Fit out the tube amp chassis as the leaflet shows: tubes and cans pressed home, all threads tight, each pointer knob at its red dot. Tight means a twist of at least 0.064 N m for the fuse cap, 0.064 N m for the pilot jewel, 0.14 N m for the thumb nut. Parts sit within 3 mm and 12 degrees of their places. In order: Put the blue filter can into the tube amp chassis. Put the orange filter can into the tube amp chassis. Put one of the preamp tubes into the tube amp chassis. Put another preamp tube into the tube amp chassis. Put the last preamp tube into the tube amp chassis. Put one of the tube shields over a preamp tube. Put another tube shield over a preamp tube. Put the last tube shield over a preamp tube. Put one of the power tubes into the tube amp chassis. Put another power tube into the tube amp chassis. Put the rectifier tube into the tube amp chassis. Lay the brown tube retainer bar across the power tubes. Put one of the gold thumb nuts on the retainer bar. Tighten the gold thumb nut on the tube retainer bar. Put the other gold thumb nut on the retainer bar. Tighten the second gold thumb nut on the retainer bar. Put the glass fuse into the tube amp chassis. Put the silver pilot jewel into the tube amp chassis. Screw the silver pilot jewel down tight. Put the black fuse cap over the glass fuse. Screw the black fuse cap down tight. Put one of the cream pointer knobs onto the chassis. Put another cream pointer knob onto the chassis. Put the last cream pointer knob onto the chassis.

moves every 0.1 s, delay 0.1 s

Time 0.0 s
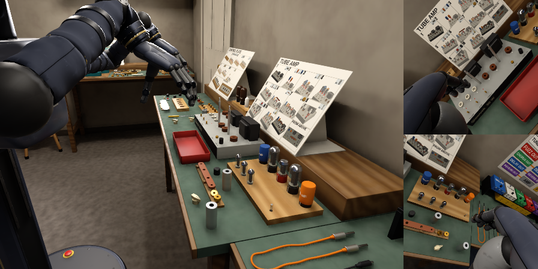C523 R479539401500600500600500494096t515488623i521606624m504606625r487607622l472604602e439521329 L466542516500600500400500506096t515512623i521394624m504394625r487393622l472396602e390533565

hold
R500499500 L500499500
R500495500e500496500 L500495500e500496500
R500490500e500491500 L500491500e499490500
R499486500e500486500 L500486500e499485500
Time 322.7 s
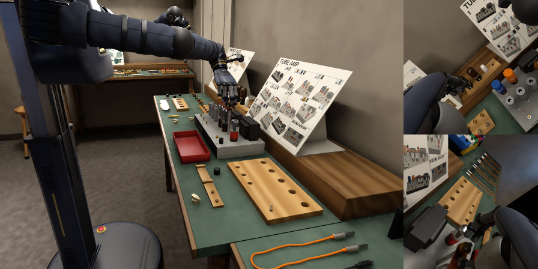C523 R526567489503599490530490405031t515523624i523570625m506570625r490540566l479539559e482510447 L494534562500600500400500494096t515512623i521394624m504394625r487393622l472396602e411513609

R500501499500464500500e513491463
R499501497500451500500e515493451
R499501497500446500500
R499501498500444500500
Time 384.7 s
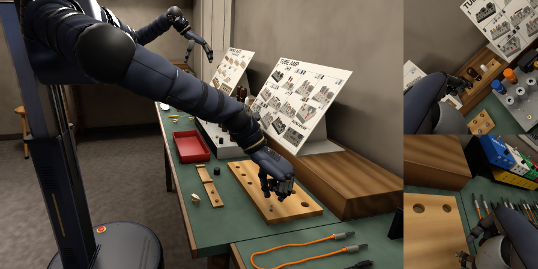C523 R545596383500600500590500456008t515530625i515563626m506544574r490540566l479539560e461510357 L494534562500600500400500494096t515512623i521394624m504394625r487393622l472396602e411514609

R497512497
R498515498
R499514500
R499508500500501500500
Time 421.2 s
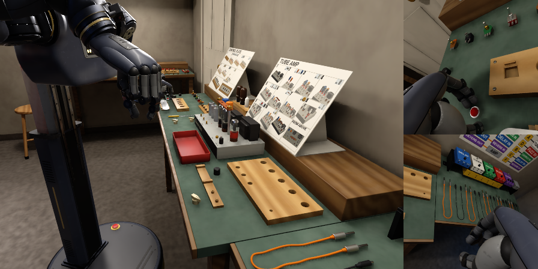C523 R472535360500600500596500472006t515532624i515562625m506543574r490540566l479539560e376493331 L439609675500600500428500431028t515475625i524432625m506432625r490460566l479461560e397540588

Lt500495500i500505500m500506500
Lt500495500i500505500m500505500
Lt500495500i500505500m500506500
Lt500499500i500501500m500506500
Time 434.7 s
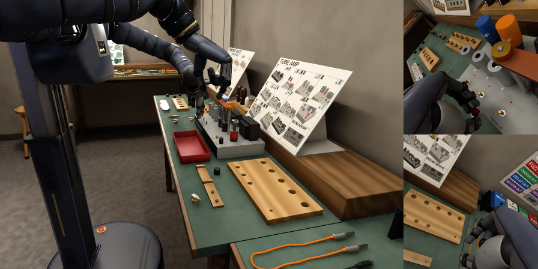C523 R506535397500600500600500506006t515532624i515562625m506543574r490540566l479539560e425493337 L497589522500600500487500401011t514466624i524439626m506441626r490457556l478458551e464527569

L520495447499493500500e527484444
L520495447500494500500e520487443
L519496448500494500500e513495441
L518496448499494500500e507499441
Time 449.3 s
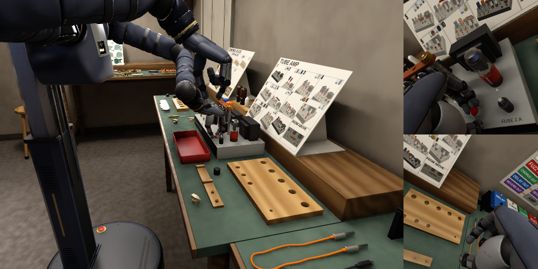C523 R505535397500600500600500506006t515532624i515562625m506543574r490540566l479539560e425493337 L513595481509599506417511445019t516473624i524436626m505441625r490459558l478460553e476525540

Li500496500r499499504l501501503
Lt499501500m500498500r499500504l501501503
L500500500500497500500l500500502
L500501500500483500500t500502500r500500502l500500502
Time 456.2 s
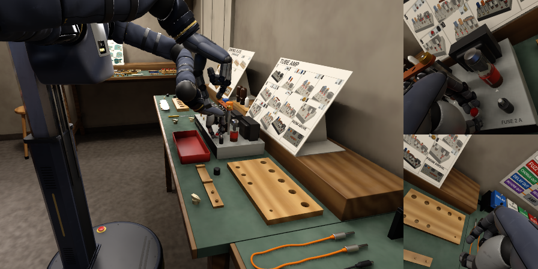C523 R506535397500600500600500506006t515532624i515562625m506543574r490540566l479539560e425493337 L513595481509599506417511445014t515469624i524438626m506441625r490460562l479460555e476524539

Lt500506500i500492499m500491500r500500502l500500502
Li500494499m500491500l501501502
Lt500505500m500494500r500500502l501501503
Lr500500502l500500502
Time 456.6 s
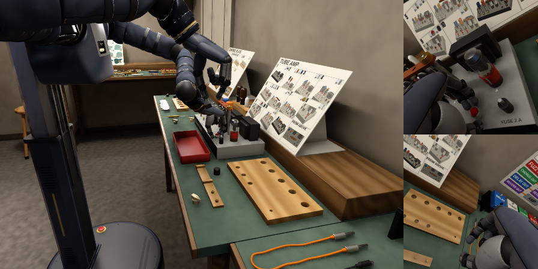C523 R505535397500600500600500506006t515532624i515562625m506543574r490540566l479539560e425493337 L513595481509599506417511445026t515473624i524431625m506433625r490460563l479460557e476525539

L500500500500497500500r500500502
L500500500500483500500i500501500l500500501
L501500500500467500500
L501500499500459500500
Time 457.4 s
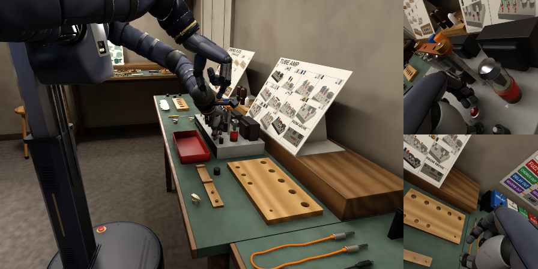C523 R505535397500600500600500506006t515532624i515562625m506543574r490540566l479539560e425493337 L513595480502600510474510404030t515476624i524431625m506431625r490460565l479461559e473532522

L502500501501461500500t500497500i500503500m501503500e498487465
L501500500500475500500t500496500i500504500m501504500
Li500504500m500504500
Lt500497500i500504500m500504500
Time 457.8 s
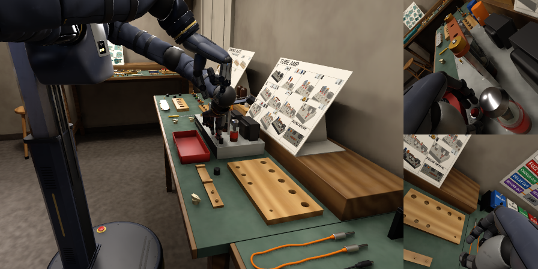C523 R506535397500600500600500506006t515532624i515562625m506543574r490540566l479539560e425493337 L513595480497599510526511404025t515473624i524434625m507433625r490460565l479461559e472527508

Lt500497500i500504500m500504500
Lt500497500i500504500m500504500
Lt500497500i500504500m500504500
Lt500502500i500504500m500504500
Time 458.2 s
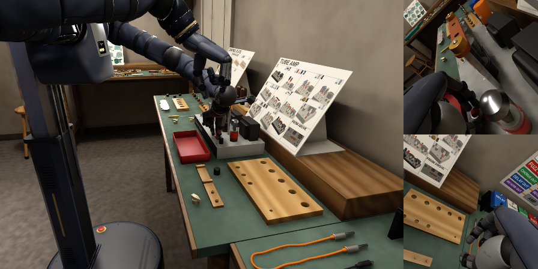C523 R505535397500600500600500506006t515532624i515562625m506543574r490540566l479539560e425493337 L513595480497599510527510404017t515470624i524439625m506438625r490460565l479461559e472527508

L500500501500503500500i500499500m500504500
L500500501500517500500i500499500m500505500
L500500500500533500500m500505500
L499500500500541500500t500497500i500502500m500501500
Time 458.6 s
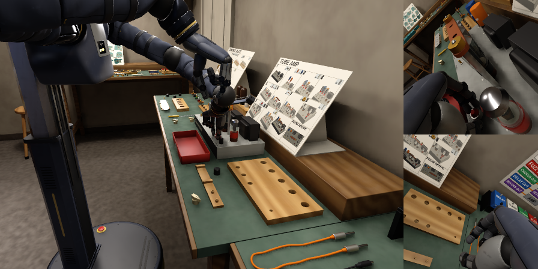C523 R506535397500600500600500506006t515532624i515562625m506543574r490540566l479539560e425493337 L513595480498599510517510402016t515472624i524439625m506442625r490460565l479461559e473528511

L499500500500542500500t501490498i499506499m500503498r500500499l500500499e503504536
L500500500500542500500t501484496i498509497m499505496r500500497l501500497e500508537
L500500500500542500500t501485495m499506496
L500500500500543500500t502485496i498511497m499507497r500500497
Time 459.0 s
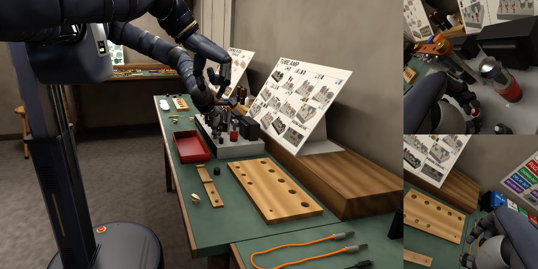C523 R505535397500600500600500506006t515532624i515562625m506543574r490540566l479539560e425493337 L513595481504599510457510410011t515468624i524440626m506444625r490460564l479461558e474529526

L500500500499540500500t502489497i499508498m500505498l500500499
L499499499499525500500t501497499i500503499m500502499r500500501l500500501
Lt500501500i500499500m500499500
L500500498t500503500i500498500m500497500
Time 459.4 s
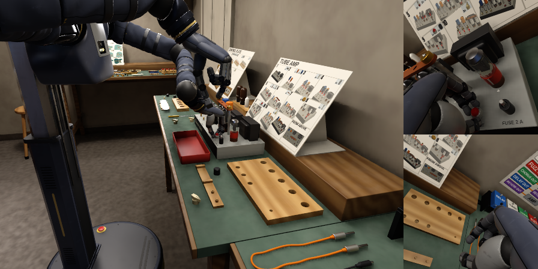C523 R505535397500600500600500506006t515532624i515562625m506543574r490540566l479539560e425493337 L513595481509599506417510445010t515467624i524439626m506445624r491460562l479461556e476525540

Lt500504500i500497500m500496500
Lt500505500i500496500m500496500
Lt500505500i500494499m501489500r500500501l500500501
Lm501489500r500500502
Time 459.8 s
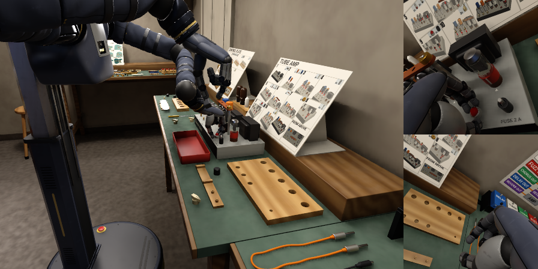C523 R505535397500600500600500506006t515532624i515562625m506543574r490540566l479539560e425493337 L513595480508599506417510445018t515471624i524436626m505440625r491460564l479461558e476525540

Ll500500502
Lt500501501i500499500m500498501
hold
Lm500502500
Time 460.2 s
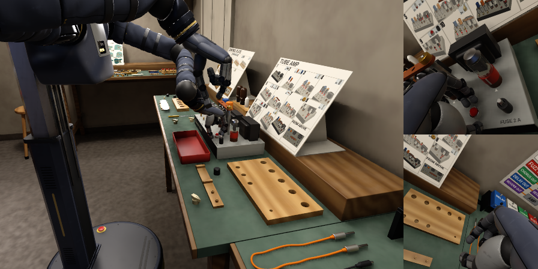C523 R506535397500600500600500506006t515532624i515562625m506543574r490540566l479539560e425493337 L513595480508599505417510445029t515475624i524431625m506430625r491460565l479461559e476525540

hold
Lt500501500
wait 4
L500501501t501501500
hold
hold
Lt500501500
hold
L500501500500491500500
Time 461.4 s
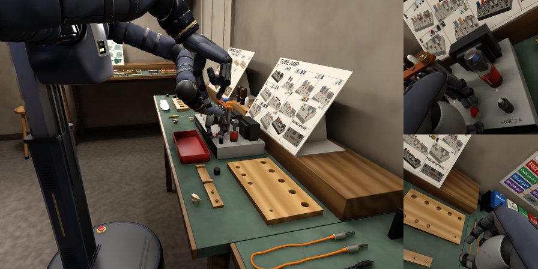C523 R505535397500600500600500506006t515532624i515562625m506543574r490540566l479539560e425493337 L513595481508600505417510445029t515475624i524431625m506431625r491460565l479461560e476525540

L501501500500474500500
L501501499501462499500
L501501498501458500500
L501501499500457500500e494511460
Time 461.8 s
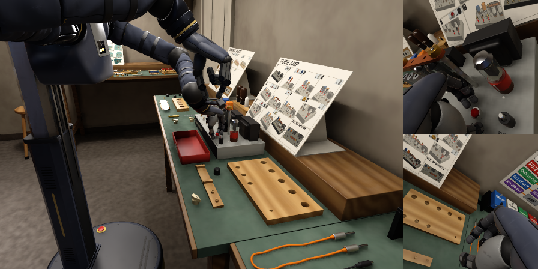C523 R505535397500600500600500506006t515532624i515562625m506543574r490540566l479539560e425493337 L513595481506599509445510417030t514476624i524431625m506431625r491460565l479461560e474529532

L501501500500457500500e496500462
L501501501501458500500e499490462
L501501501501458500500t502500501e499486462
L501501500500467500500t501496500i500505500m500504500
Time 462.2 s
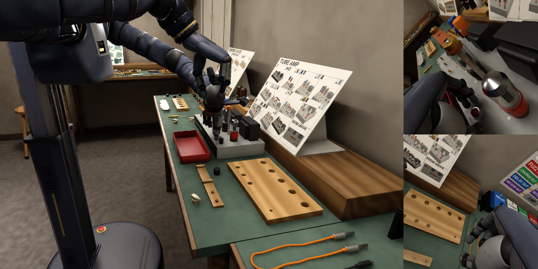C523 R505535397500600500600500506006t515532624i515562625m506543574r490540566l479539560e425493337 L513595480499599510505510401029t514476624i524431625m506431625r491460565l479461560e473530516

L501501500500484500500
Lt501495500i500505500m500505500
Lt501496500i500505500m500505500
Lt501496500i500505500m500505500
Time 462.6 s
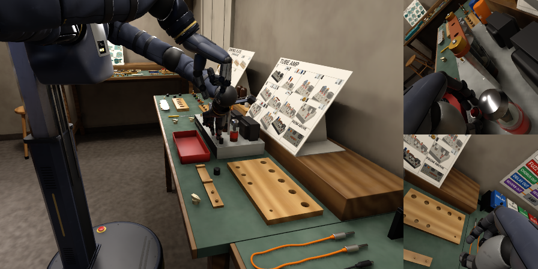C523 R505535397500600500600500506006t515532624i515562625m506543574r490540566l479539560e425493337 L513595480497599510527510404020t514471624i524436625m506436625r491460565l479461560e472528508

Lt501496500i500505500m500505500
Lt500501500i500505500m500505500
Li500501500m500505500
L500501501500509500500m500505500e504498507
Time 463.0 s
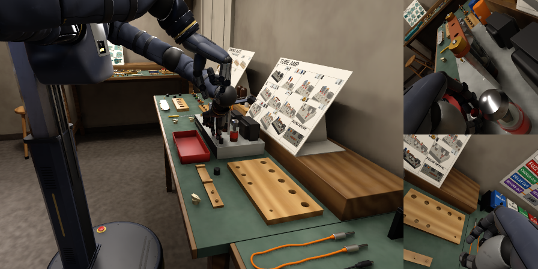C523 R505535397500600500600500506006t515532624i515562625m506543574r490540566l479539560e425493337 L513595480497599510526510404014t515470624i524440626m506442625r491460565l479461560e472528508

L500501500500526500500t501495499i499503499m500501499
L499501500500538500500t501488497i499507498m500502498r499499498l500500498
L499501500500543500500t501482495i498510497m500505497r500500497e504505535
L500501501500543500500i498510497m500507497l501500497e502506537
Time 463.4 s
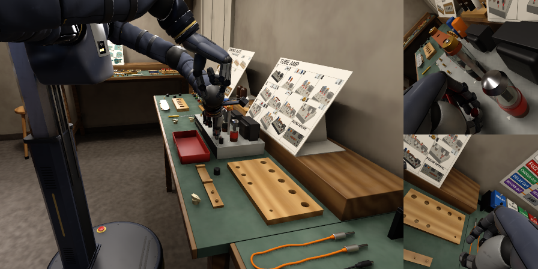C523 R505535397500600500600500506006t515532624i515562625m506543574r490540566l479539560e425493337 L513595480501599510487510401011t516468624i524441626m506443625r490460564l479461559e474527516

L500500501500542500500i498511496r500500497l501499497
L500500501500542500500r500500497
L500500500500543500500m499506497l500500498
L499500500500533500500t500492498i499505499m500503499r500500499e504485528
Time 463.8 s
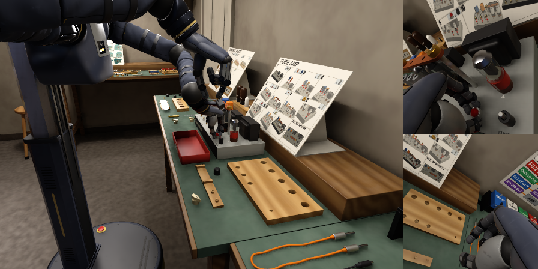C523 R505535397500600500600500506006t515532624i515562625m506543574r490540566l479539560e425493337 L513595481507599508431510428010t515468624i525441626m507444625r490460561l479460555e476527532

L499500499500516500500t501500500i499500500m501500500r500500502l500501501
Lt500502500i499498500m500498500r500500502
Lt500503500i499497500m500497500
Lt500504500i500497500m500497500
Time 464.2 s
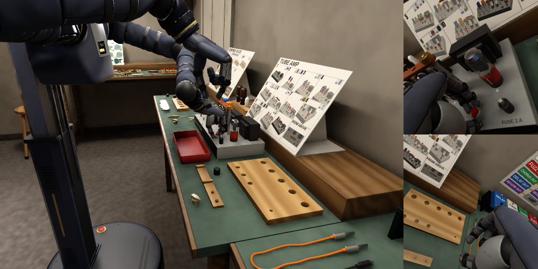C523 R505535397500600500600500506006t515532624i515562625m506543574r490540566l479539560e425493337 L513595481509599506417511445014t515469624i524439626m507441625r491460562l479461556e477523539

Lt500509500i500491499m500490499r500500501l500500501
L500501500500500500500t500510500i500493499m500489499r500500502l500500502
L500501501t500510500
Li500499500m500498501r500500502l500500502
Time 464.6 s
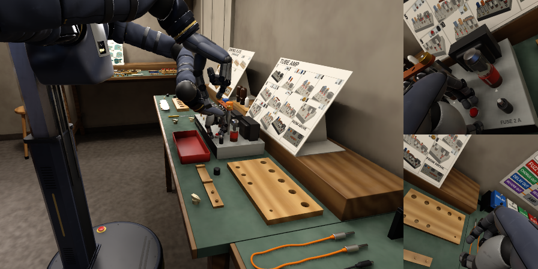C523 R505535397500600500600500506006t515532624i515562625m506543574r490540566l479539560e425493337 L513595480509599506417511445029t515475624i524431625m507431624r491460563l479461557e477523539

Lt500506501
L500500500500490500500t500500501r499500502l500500501
L501499500500474500500t500495501
L501500499500462500500t500494500e495515467
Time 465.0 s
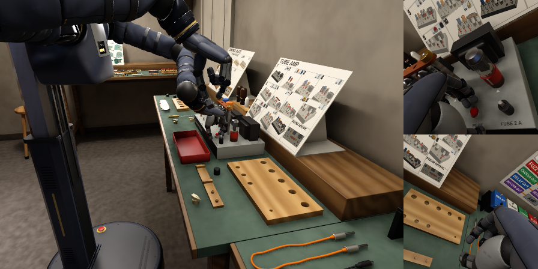C523 R505535397500600500600500506006t515532624i515562625m506543574r490540566l479539560e425493337 L513595481508599507423510437035t515481624i524431625m507431625r490460565l478461559e476524538

L501501499500458500500t500495500
L502500499501457499500t503494500
L503500500501457499500t507494500e493508463
L503500501500457499500t510493500e497497464
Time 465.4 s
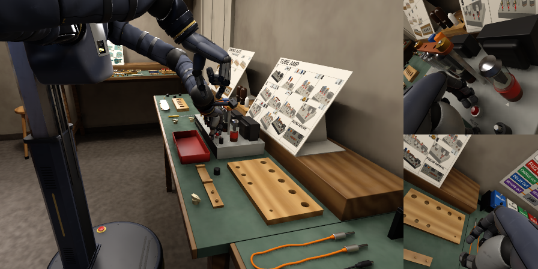C523 R505535397500600500600500506006t515532624i515562625m506543574r490540566l479539560e425493337 L513595480502599510473510404033t506479624i524431625m507431625r490460566l478461559e474530523

L505500502500457499500t514493500e498489464
L506499501500466499500t513490501i500505500m500505500e498489471
L507498501500482498500t514492501
Lt515493502i500505500m500506500
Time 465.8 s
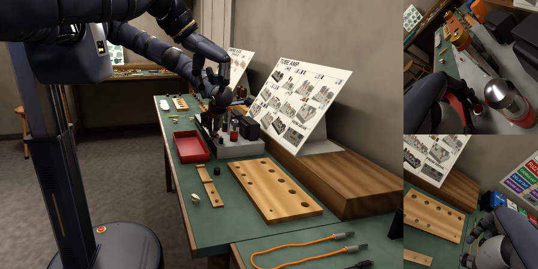C523 R505535397500600500600500506006t515532624i515562625m506543574r490540566l479539560e425493337 L511596480496599510524510403024t500472623i524433626m507433626r490460566l478461559e472528509

Lt515493502i500505500m500506500
Lt515493502i500505500m500506500
Lt516490501i500501500m500506500
Lt516488501m500506500
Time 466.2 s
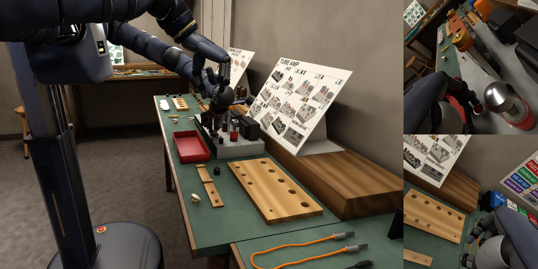C523 R505535397500600500600500506006t515532624i515562625m506543574r490540566l479539560e425493337 L511595479496599509526510404016t499470624i524437626m507441626r490460566l478461559e472528508

Lt516487500i499500499m500506499
Lm500506499
Lt516488499i499505499m500501499
L505501504501509499500t510487497i499507499m499502499r500499498l501499499
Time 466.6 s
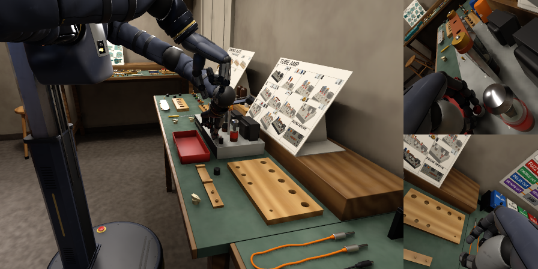C523 R505535397500600500600500506006t515532624i515562625m506543574r490540566l479539560e425493337 L513595480497599510526510404005t509462625i524436625m507448625r490460566l478461559e472528509

L503501503501526499500t507483494i499509498m499504497r500500497l501499497
L503501503500538499500t508480493i499510497m499506497
L503501503500542500500r500500497e505503536
L503500503500543500500t508482494r500500497l501500498e502507537
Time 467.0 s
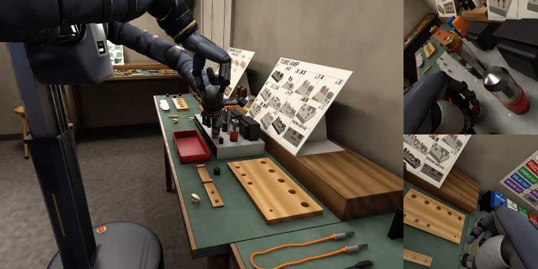C523 R505535397500600500600500506006t515532624i515562625m506543574r490540566l479539560e425493337 L512595480501599510487510401002t508459624i524438626m506448624r490460563l479460557e474528516

L503500501500543499500l500500498
L503500500500543499500r500500497l500500498
L503500500500543500500l500500498e503490539
L503500499499534500500t508485495i498508498m500503498
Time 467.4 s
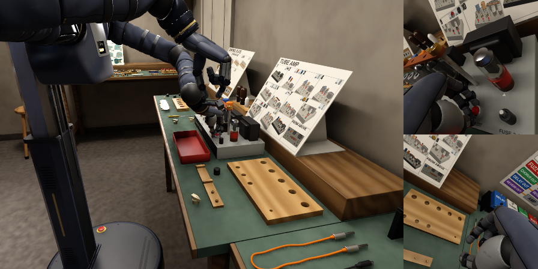C523 R505535397500600500600500506006t515532624i515562625m506543574r490540566l479539560e425493337 L513595481507599508432511427001t508459624i524438625m505448624r490460560l479460554e475528531

L502500498499518500500t508497498i499502499m501495500r500500502l501500502
Lt507511501i499495500m501487501r500501503l500501504
Lt507516501i500493500m501484502r500500506
Lt508516501i500493500m500486501r500499504
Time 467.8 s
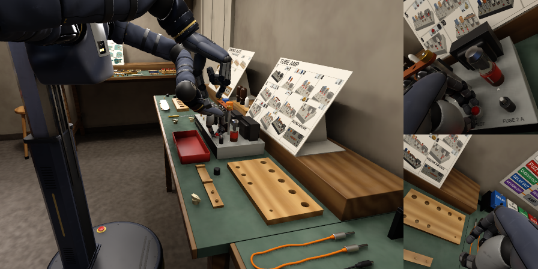C523 R505535397500600500600500506006t515532624i515562625m506543574r490540566l479539560e425493337 L513595481508599506417510445011t509463623i523436625m506440624r490461562l478461556e475526540

Lt507514500i500496500m500494500r500499503l501500502
L500501500t505511500i500499500
Lr500500501l501500502
Ll500500501
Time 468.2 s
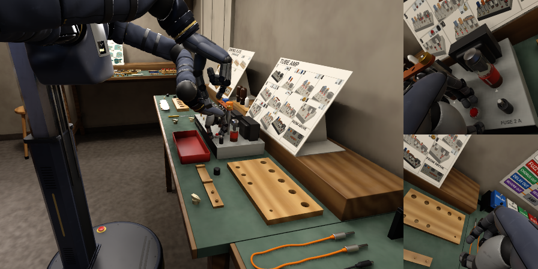C523 R505535397500600500600500506006t515532624i515562625m506543574r490540566l479539560e425493337 L513595481508599506417510445032t517477623i524431625m506431625r490460566l479461559e476525540

Lt500504501
Lt499503501
Lt499502501
L499501500t499501501
L499501500500491500500t498501501
